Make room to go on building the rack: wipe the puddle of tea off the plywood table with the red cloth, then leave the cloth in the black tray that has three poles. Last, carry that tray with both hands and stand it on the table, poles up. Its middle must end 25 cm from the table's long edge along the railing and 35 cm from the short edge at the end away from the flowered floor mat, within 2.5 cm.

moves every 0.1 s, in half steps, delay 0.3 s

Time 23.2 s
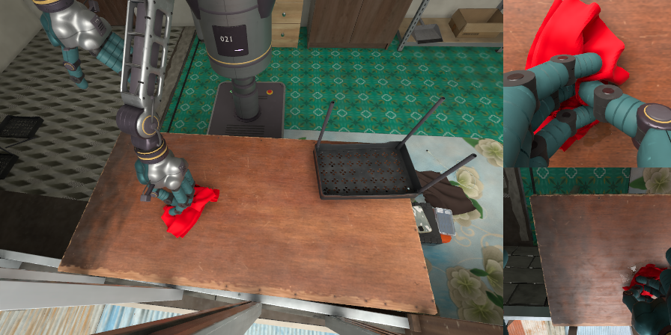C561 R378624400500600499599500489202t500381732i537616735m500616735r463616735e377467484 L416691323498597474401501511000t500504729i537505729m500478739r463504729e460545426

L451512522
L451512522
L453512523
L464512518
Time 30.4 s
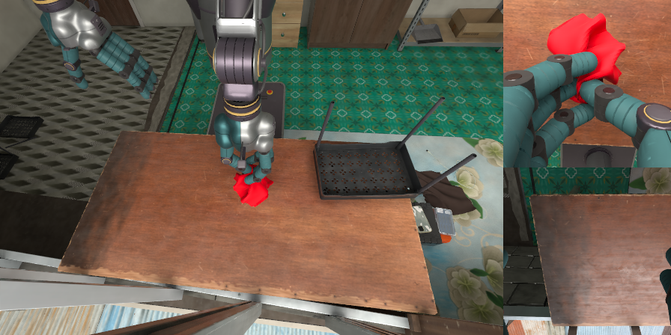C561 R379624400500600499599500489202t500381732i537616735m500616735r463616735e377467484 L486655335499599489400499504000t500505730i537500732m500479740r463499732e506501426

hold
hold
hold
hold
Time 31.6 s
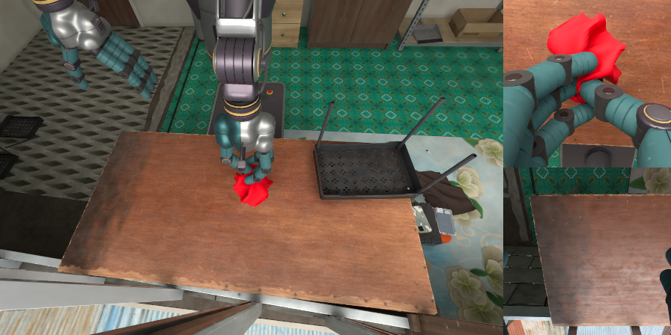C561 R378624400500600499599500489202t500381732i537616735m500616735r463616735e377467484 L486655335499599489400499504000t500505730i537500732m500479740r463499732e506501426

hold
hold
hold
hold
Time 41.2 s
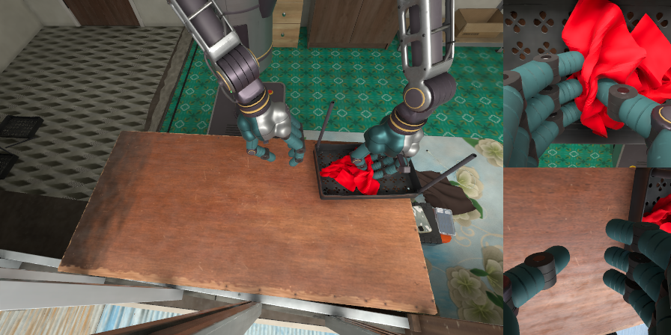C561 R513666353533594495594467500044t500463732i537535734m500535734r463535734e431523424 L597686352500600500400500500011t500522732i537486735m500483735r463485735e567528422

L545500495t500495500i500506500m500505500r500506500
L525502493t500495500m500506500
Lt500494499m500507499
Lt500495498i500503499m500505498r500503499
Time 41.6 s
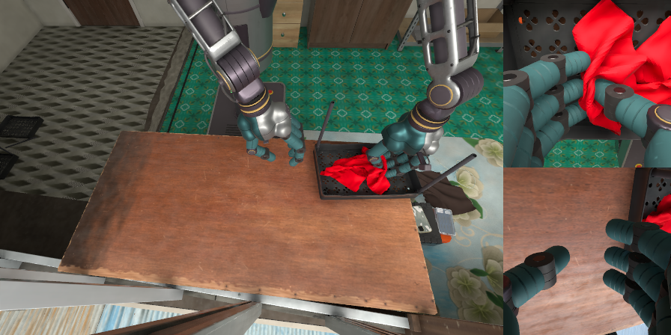C561 R513665353533594495594467500044t500463732i537535734m500535734r463535734e431523424 L609685352500600500400500500002t500518732i537493735m500488735r463492735e573531423

Lt500485493i500507496m500510495r500508496
L502504496t500476488i500511494m500515493r500512494
Lt500474487i500510495m500518492r500511495
hold
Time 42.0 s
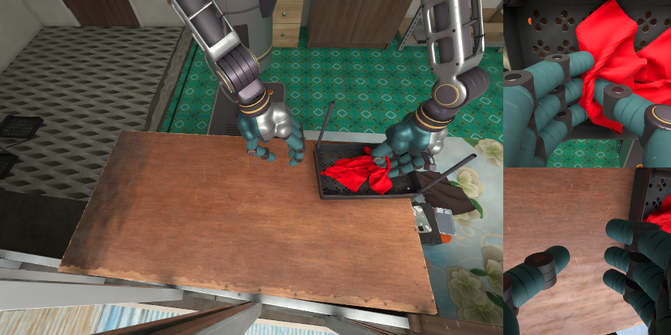C561 R513666353533594495594467500044t500463732i537535734m500535734r463535734e431523424 L609685352500600500400500500002t500517733i537496735m500488736r463496734e574531423

hold
hold
hold
Lt500481491
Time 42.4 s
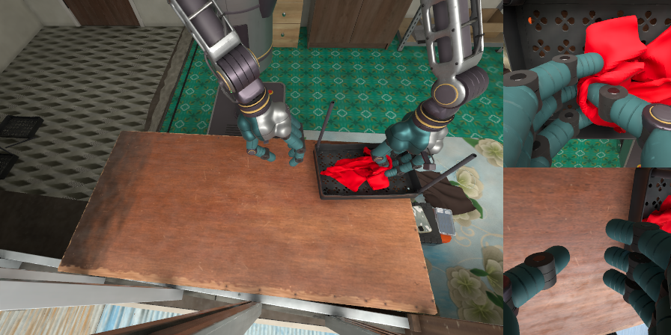C561 R513666353533594495594467500044t500463732i537535734m500535734r463535734e431523424 L609684352500600500400500500000t500510729i537507729m500482737r463508729e574531424

hold
Lt500482491
hold
L503500494
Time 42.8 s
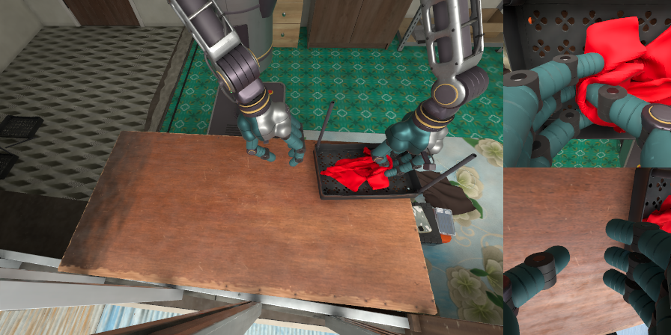C561 R513666353533594495594467500044t500463732i537535734m500535734r463535734e431523424 L609684352500600500400500500000t500509729i537507729m500481738r463508729e573531423

L503482494
L498458496
L497432496
L495418495
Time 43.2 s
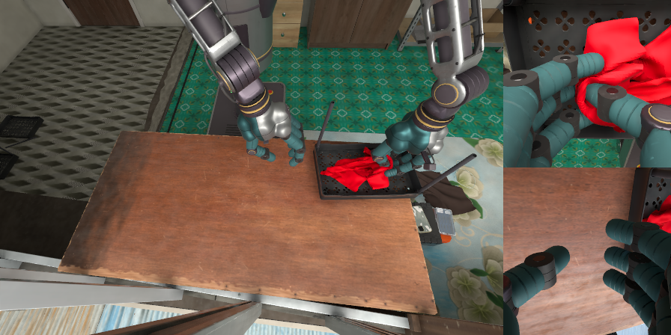C561 R513666353533594495594467500044t500463732i537535734m500535734r463535734e431523424 L609684352500600500400500500000t500509729i537507729m500481738r463508729e573531423

L493414495
L493420495
L495436495
L499458494
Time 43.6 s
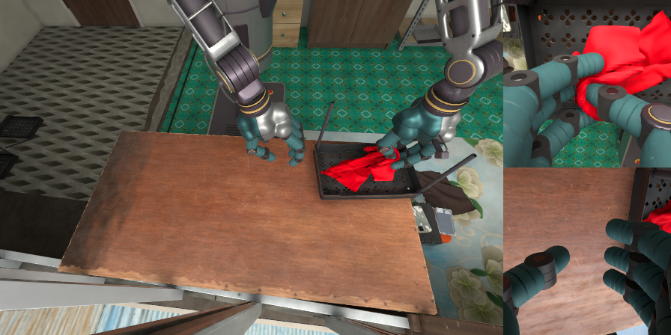C561 R513666353533594495594467500044t500463732i537535734m500535734r463535734e431523424 L608665352501600498400501500000t500509729i537507729m500481738r463508729e571516428

L500484496
L503500494
hold
hold
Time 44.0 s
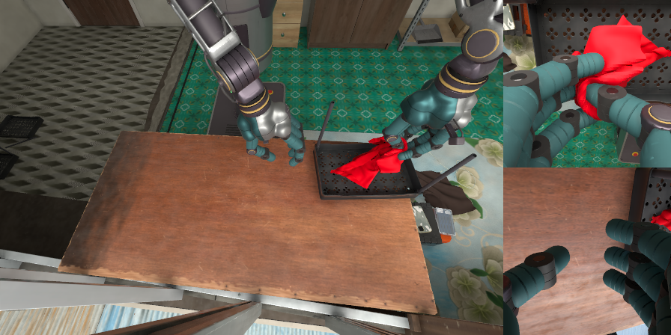C561 R513666353533594495594467500044t500463732i537535734m500535734r463535734e431523424 L607654352501600499400501500000t500509729i537507729m500481738r463508729e569509430

hold
hold
hold
hold
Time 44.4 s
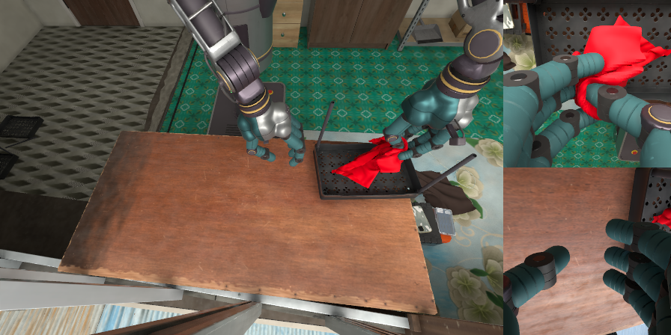C561 R513666353533594495594467500044t500463732i537535734m500535734r463535734e431523424 L607655352500600500400500500000t500509729i537507729m500481738r463508729e569510430

hold
hold
hold
hold
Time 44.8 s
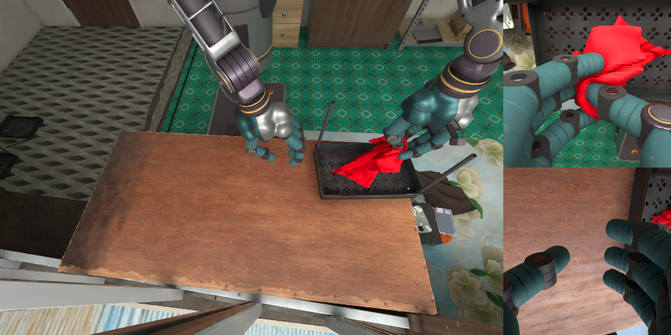C561 R513666353533594495594467500044t500463732i537535734m500535734r463535734e431523424 L607655352500600500400500500000t500509729i537507729m500481738r463508729e569510430

hold
L499522494
L495542493
L489570493
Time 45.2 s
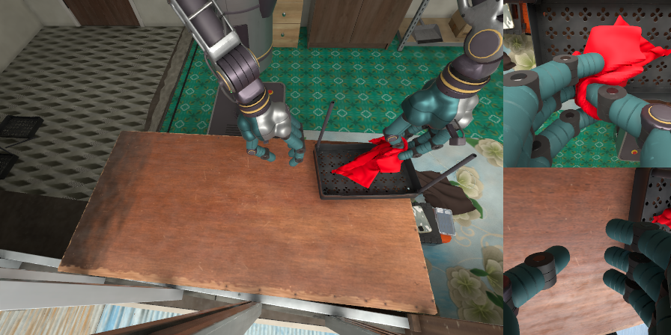C561 R513666353533594495594467500044t500463732i537535734m500535734r463535734e431523424 L607655352500600500400500500000t500509729i537507729m500481738r463508729e569510430

L487588492
L483598494
L485592494r500499500
L491570495t500489495i500494502m500518493r500493502
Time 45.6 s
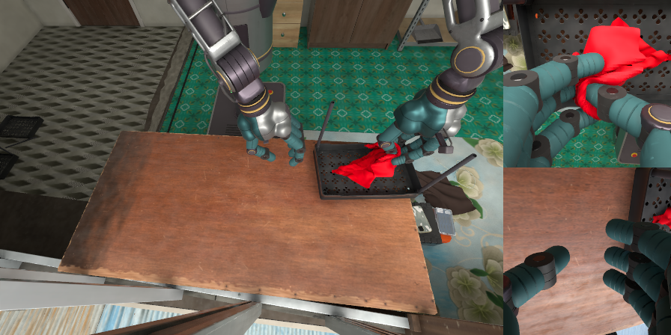C561 R513666353533594495594467500044t500463732i537535734m500535734r463535734e431523424 L604667351500600500400500500000t500509729i537507729m500481738r463508729e569518426

L497544494t500498499i500487504m500512495r500486504
L499520494t500510502i500478505m500502497r500478505
Lt500518502i500475503m500495496r500479503
Lt500521502i500480502m500491497r500481502
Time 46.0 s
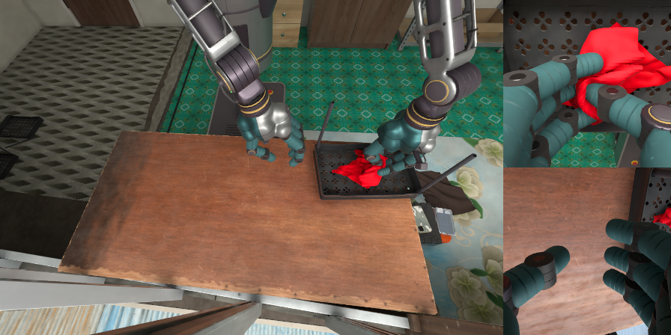C561 R513666353533594495594467500044t500463732i537535734m500535734r463535734e431523424 L601682351500600500400500500000t500510730i537501731m500481738r463501731e569527422

Lt500513501i500489501r500488501
Lt500504501m500496501
Lt500501500i500496500m500497501r500495500
Lt500505500i500492500m500494501r500492500
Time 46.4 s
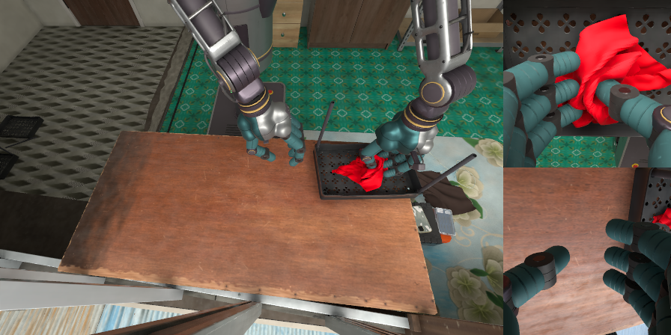C561 R513666353533594495594467500044t500463732i537535734m500535734r463535734e431523424 L601682351500600500400500500023t500527732i537477734m500476734r463479734e568527422

Lm500494500
hold
hold
hold
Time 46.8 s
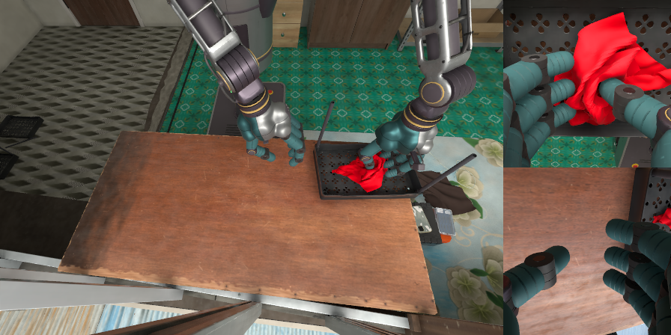C561 R513666353533594495594467500044t500463732i537535734m500535734r463535734e431523424 L601682351500600500400500500035t500533732i537469735m500469735r463469734e568527422

Lt500503500i500498500m500498500r500498500
L503502494t500506500i500494500m500494500r500494500
L503498494t500502500i500498500m500498500r500498500
L502494496t500505500i500496500m500496500r500495500
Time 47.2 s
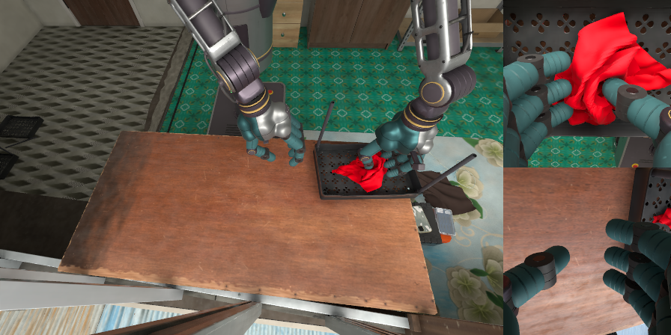C561 R513666353533594495594467500044t500463732i537535734m500535734r463535734e431523424 L601682351500600500400500500040t500535732i537467735m500467735r463468734e568527422

L502492496t500503500r500497500
hold
hold
hold
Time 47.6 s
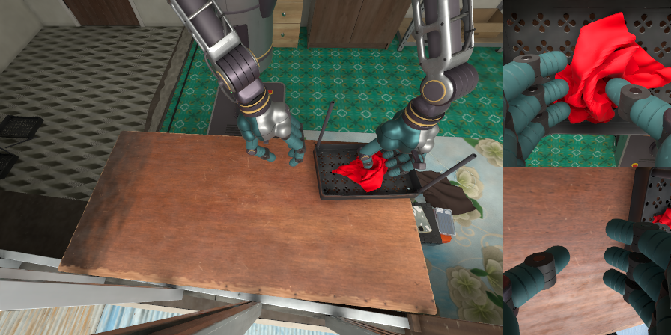C561 R513666353533594495594467500044t500463732i537535734m500535734r463535734e431523424 L601680351500600499400500500050t500540732i537462735m500462735r463462734e568525423

hold
hold
hold
R509506495 L509486495502500502500
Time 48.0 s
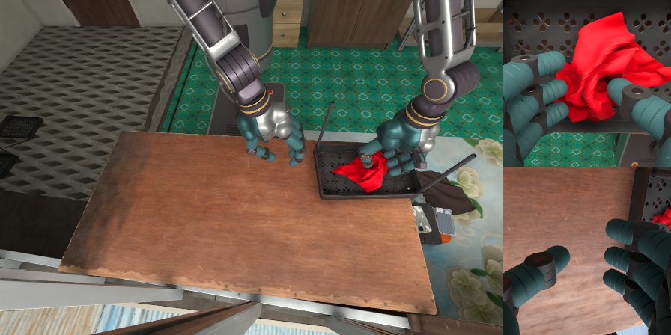C561 R513666353533594495594467500044t500463732i537535734m500535734r463535734e431523424 L601680351500600500400500500051t500541732i537462735m500462735r463462735e568525423

R517508494 L513464493502500504500
R531512494 L521434492499500506500
R541516493 L525418495501500510500
R547520494 L533410494501500512500
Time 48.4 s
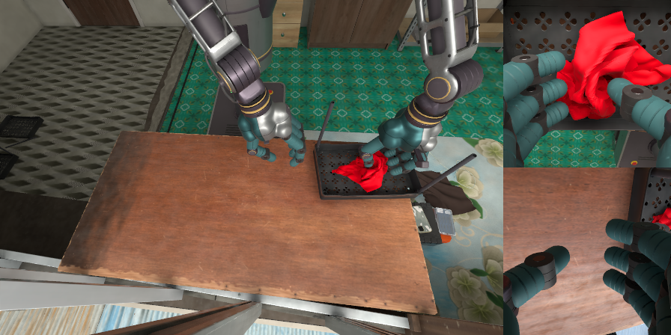C561 R514666353533594495594467500044t500463732i537535734m500535734r463535734e432524424 L602676351499600500400499500051t500541732i537462735m500462735r463461735e569523424

R547520492 L539420493503500512500t500499500i500501500
R547518492 L559446493502500514500m500501500r500501500
R546520489 L580476490502500518500t500497500i500503500m500503500r500503500
R548522490 L598502490501500522500t500496499m500502500r500501500
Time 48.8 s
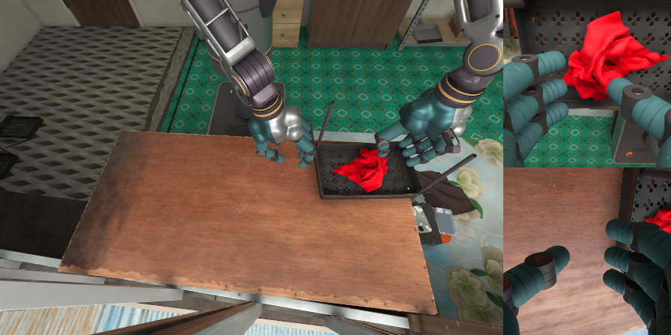C561 R523669353533594496595467500044t500463732i537535734m500535734r463535734e439529423 L607657351492600499400492500051t500541732i537462735m500462735r463461735e575515430

R549520492 L602516488502500520500t500498500r500501500
R547518492 L586540488500500516500t500497500i500502500m500501500r500501500
R548518490 L558566485499498510500t500494498i500504499m500504499r500504499
R546520489 L534590484498498504500t500499500i500501500m500501500r500502500
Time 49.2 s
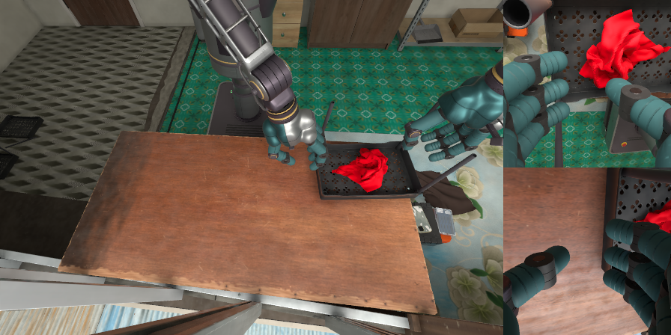C561 R533672352532595495595468500044t500463732i537535734m500535734r463535734e447534423 L625653350479598501402479501046t500538732i537464735m500464735r463463734e589533431

R544518489 L518600484t500502500
R533514490 L517578474t500503501
R525510493 L519550472i500499500
R513508493 L519520474
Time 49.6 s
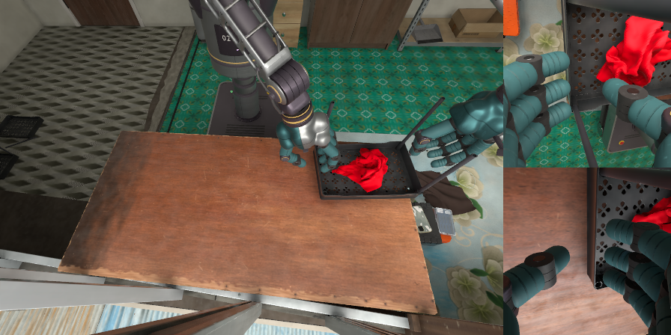C561 R542675351532594496595468500044t500463732i537535734m500535734r463535734e454541423 L631670352473596501404473500042t500536731i537466735m500465734r463465734e595557431

L521504472
hold
hold
R514512488 L516520482
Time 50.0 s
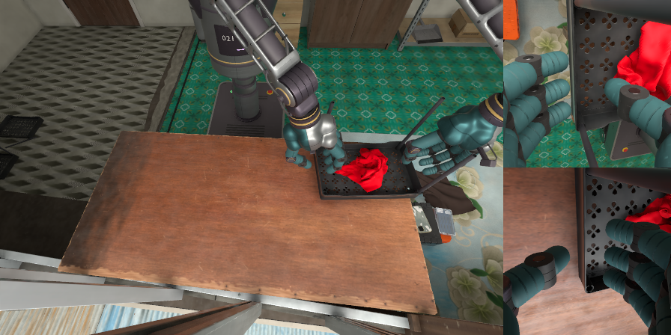C561 R545676351533594495595467500044t500463732i537535734m500535734r463535734e457542424 L631677350474597500403474500044t500537732i537465735m500465734r463465734e594563431

R520520484 L523536477498500500500
R520538484500500502500 L525554475498500500500
R516550488t500501500i500499500m500499500r500499500 L526552469496500498500t500497500i500503500m500503500r500502500
R509554491t500504499i500498500m500498500r500498500 L531534461t500495500i500505500m500505500r500505500
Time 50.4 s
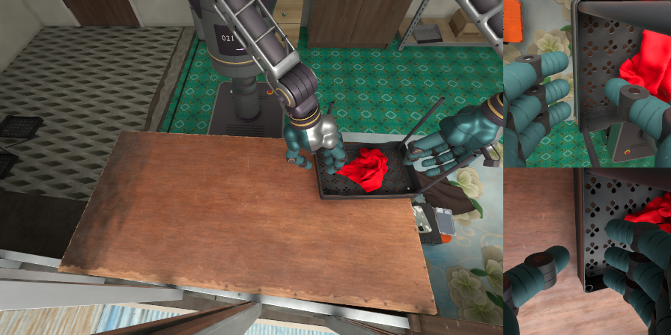C561 R546677350533594495594467500044t500463732i537535734m500535734r463535734e457543424 L632678350475597500403475500044t500537732i537465735m500465734r463465734e594564431

R505552493t500502500 L531516459495500495500t500493500i500508500m500507500r500507500
R503540492t500504500i500496500m500496500r500496500 L534498454i500505500r500510500
R505526493t500506500i500493500m500493500r500493500 L529498459495500495500t500495500i500505500m500505500r500505500
R505516493t500502500i500500501m500500501r500500501 Lt500495500i500505500m500505500r500504500
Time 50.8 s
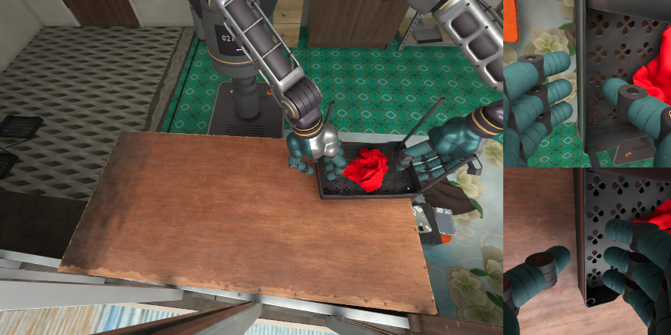C561 R548687349532595495595468500040t500465731i537533734m500533734r463533734e461554423 L632690350474597500403474500035t500533732i537470735m500470735r463470734e594580432

R505512493t500506498i500497499m500497499r500497499 L531490459t500499500i500501500m500501500r500501500
R505512495t500514496i500492498m500492498r500492498 Lt500494498i500503499m500503499r500504499
Rt500522492i500487496m500487496r500487496 Lt500498500i500502500m500502500r500501500
Rt500520493i500489497m500489497r500489497 Lt500495498i500503499m500503499r500502499
